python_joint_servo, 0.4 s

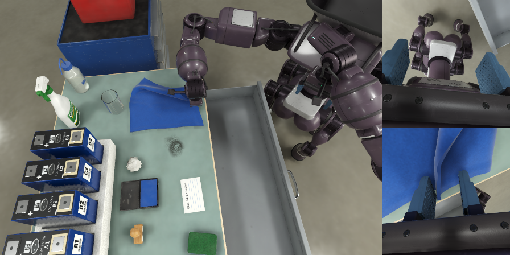R joints 116 89 -66 106 -85 114 -90, 690 -372 879, -30 -30 -91, -63 -65 42, 34. L joints 138 50 -44 124 119 -115 113, 528 42 1069, 0 0 -100, 0 -100 0, 94. Torso joints 31. Camera 1166 64 1763, -35 -35 -87, -64 76 -5
right.servo_j([2.025, 1.557, -1.152, 1.855, -1.483, 1.985, -1.579])
right.gripper.move(0.034)
left.servo_j([2.413, 0.878, -0.762, 2.168, 2.073, -2.007, 1.976])
left.gripper.move(0.094)
torso.move(0.031)

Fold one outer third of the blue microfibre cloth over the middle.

right.servo_j([2.131, 1.599, -1.194, 1.833, -1.429, 1.963, -1.524])
left.servo_j([2.418, 0.876, -0.762, 2.166, 2.075, -2.009, 1.979])
torso.move(0.030)
